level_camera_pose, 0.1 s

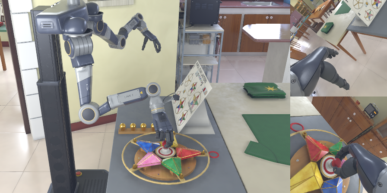R 97 774 1169, 1 100 -1, 35 -1 -94, 25, tips 14 27 124, 24 67 125, 6 66 125, -10 43 56, -22 42 51. L 42 651 2171, 0 100 0, -91 0 42, 96, tips 15 12 123, 21 -106 124, 4 -106 125, -13 -107 122, -28 -104 102. Base. Camera 1650, 0 43 91, 100 -1 0
R524693542501600499535499406025t500500500i500500500m500500500r500500500l500500500 L511663793500600500409500542096t500500500i500500500m500500500r500500500l500500500 B500500500

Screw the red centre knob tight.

R525693542500600498486498401010t505527490i497485495m500489496l501499500 L511663793499600500409500542096
